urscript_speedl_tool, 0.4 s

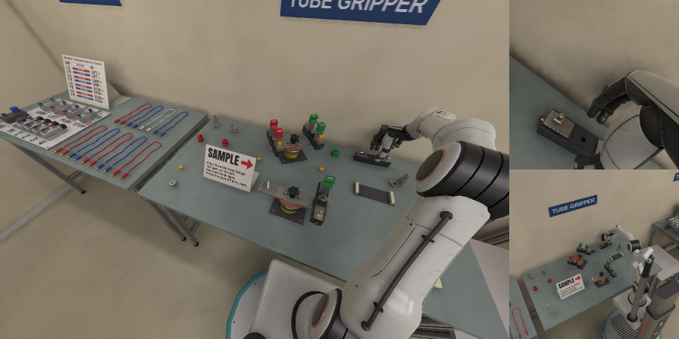R 600 578 610, 0 100 0, 32 0 95, 67, tips 21 22 177, 33 110 178, 9 111 178, -14 57 93, -30 56 85. Base. Camera 643, 0 76 65, 100 0 0

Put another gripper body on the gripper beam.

speedl(in_tool([0.006, 0.002, 0.076, 0.00, 0.00, 0.00]), a=5)
rq_move(131)
set_thumb([0.000, 0.000, 0.000])
set_index([0.000, 0.000, 0.000])
set_middle([0.000, 0.000, 0.000])
set_ring([0.000, 0.000, 0.000])
set_little([0.000, 0.000, 0.000])
set_base([0.000, 0.000, 0.000])
